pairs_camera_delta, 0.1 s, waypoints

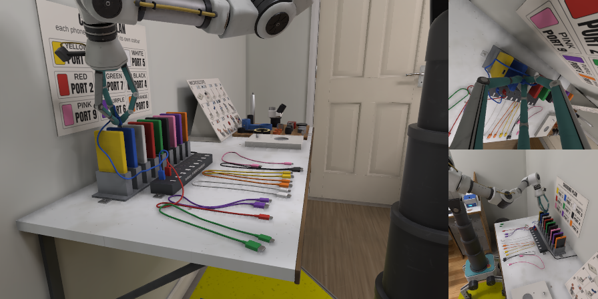R -262 -73 723, -7 76 64, 25 -61 75, 0, tips 0 -8 196, 3 4 200, -3 4 199. Base. Camera 286, -2 -97 -25

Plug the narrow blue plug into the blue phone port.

position x=+2 y=+8 z=+1 rotation rx=-0.8 ry=-0.3 rz=+0.1 grip=+74 thumb thumb_x=+0 thumb_y=+34 thumb_z=-17 index index_x=-48 index_y=-30 index_z=-36 middle middle_x=+47 middle_y=-30 middle_z=-34 | base forward=+0 left=+0 turn_left=+0.0
